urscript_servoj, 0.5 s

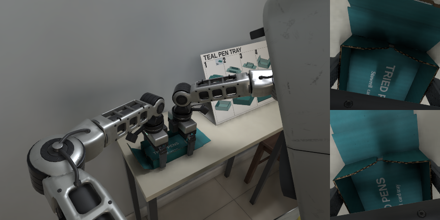R joints 113 5 -120 72 122 -73 -42, 497 -11 12, 0 0 -100, -99 -13 0, 110. L joints 107 25 -107 87 106 -82 -24, 483 99 12, 0 0 -100, 99 13 0, 103. Torso joints 230. Base. Camera 38 241 529, 76 -31 -58, -39 -92 -1
servoj([1.9790, 0.0921, -2.0937, 1.2617, 2.1283, -1.2814, -0.7280]) # right
rq_move(0) # right
servoj([1.8600, 0.4405, -1.8640, 1.5180, 1.8440, -1.4229, -0.4171]) # left
rq_move(16) # left
set_torso([0.230])
set_base([0.000, 0.000, 0.0000])

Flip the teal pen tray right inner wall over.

servoj([2.0347, 0.2478, -2.1546, 1.3578, 2.1323, -1.2657, -0.6691]) # right
rq_move(60) # right
servoj([1.8576, 0.4423, -1.8673, 1.5216, 1.8403, -1.4198, -0.4162]) # left
rq_move(23) # left
set_base([0.000, 0.000, -0.0002])
